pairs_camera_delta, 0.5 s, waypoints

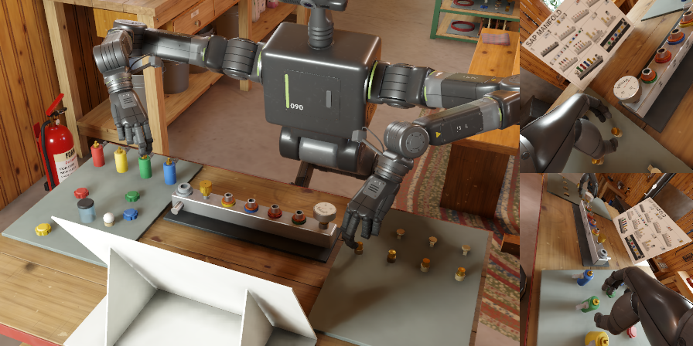R -291 -67 1536, 1 83 55, 46 49 -74, 43, tips 15 18 124, 24 75 125, 6 75 125, -10 40 66, -22 39 59. L 209 130 1316, 0 83 55, 70 -40 59, 38, tips 15 -21 125, 24 -74 126, 6 -74 125, -10 -40 66, -21 -39 59. Base. Camera 896, 0 -83 -56

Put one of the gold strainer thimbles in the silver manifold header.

R: position x=+0 y=+0 z=+0 thumb thumb_x=+0 thumb_y=-1 thumb_z=+0 index index_x=+0 index_y=+0 index_z=+0 middle middle_x=+0 middle_y=+0 middle_z=+0 little little_x=+0 little_y=+0 little_z=+0 | L: position x=+2 y=+12 z=+10 grip=-11 thumb thumb_x=+1 thumb_y=-6 thumb_z=-1 index index_x=+0 index_y=+4 index_z=-1 middle middle_x=-1 middle_y=+3 middle_z=-1 little little_x=+0 little_y=+0 little_z=+0 | base forward=+0 left=+0 turn_left=+0.0
